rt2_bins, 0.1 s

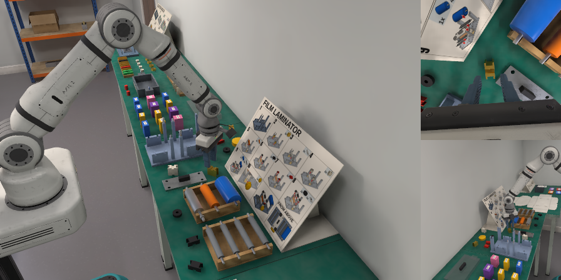R 609 6 61, 0 0 -100, -81 -58 0, 34. Base. Camera 205 -889 789, 35 76 -55, 90 -43 -3

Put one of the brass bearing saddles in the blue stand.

0 128 129 125 128 128 128 176 128 128 128
